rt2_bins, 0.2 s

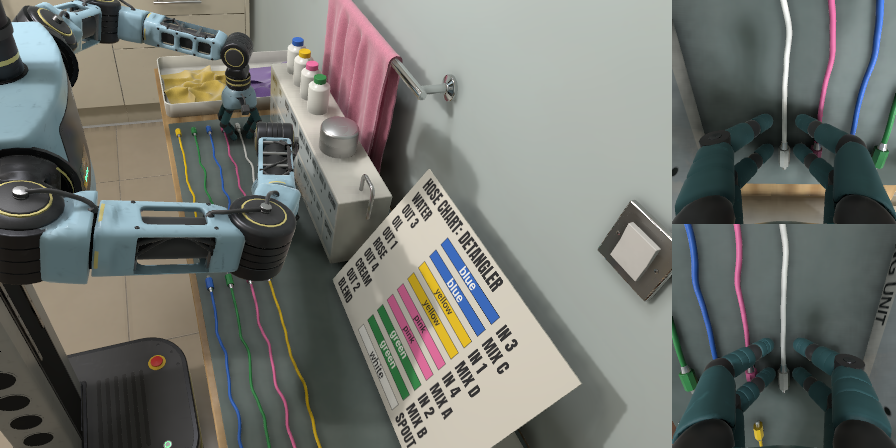R 441 38 807, 0 0 -100, 100 -3 0, 19, tips 19 -18 131, 19 17 131, -19 17 131, -19 -18 131. L 450 394 808, 0 0 -100, -100 2 -1, 22, tips 19 19 131, 19 -19 131, -19 -19 131, -19 19 131. Base. Camera 224 -723 1590, 31 65 -69, 93 -34 10

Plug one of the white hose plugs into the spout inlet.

0 128 128 128 128 128 128 235 128 132 128 128 125 128 128 125 128 128 131 128 128 128 128 128 128 128 218 128 126 128 128 130 128 128 130 128 128 125 128 128 128 128
